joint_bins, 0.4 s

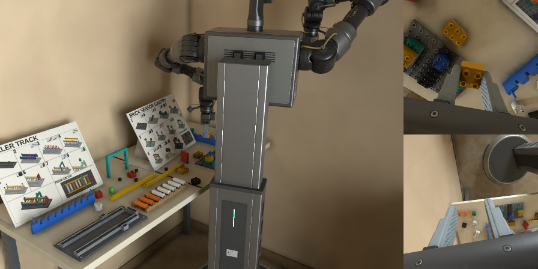R joints 137 33 -105 134 -70 36 115, 370 -199 511, 0 0 -100, -98 22 0, 41. L joints 70 42 -111 127 -70 -33 94, 320 267 117, 1 0 -100, 98 20 1, 30. Torso joints 903. Base. Camera -1537 -270 855, 89 27 -36, 29 -96 2

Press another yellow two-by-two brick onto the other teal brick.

128 128 128 128 128 128 129 96 113 86 126 101 129 121 72 1 128 128 128 128
